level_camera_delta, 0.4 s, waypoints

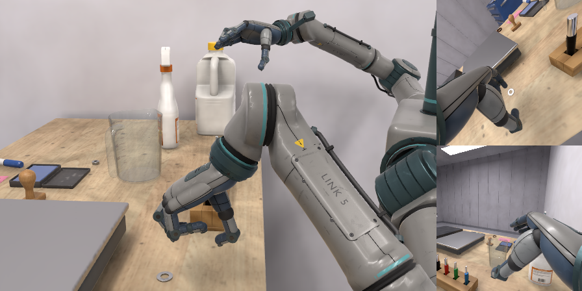R 56 111 1091, -43 60 -67, -85 -52 7, 93, tips 15 -10 122, 21 103 119, 4 105 123, -13 105 119, -28 101 98. L -33 327 570, 4 100 1, 98 -4 -17, 31, tips 15 -13 111, 16 -79 109, 6 -37 87, -9 -31 78, -19 -32 71. Camera 381, 0 30 95, 100 0 0

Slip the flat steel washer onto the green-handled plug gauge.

L486506495502525504484t501485493i502512494m500501498r500501498l501500498
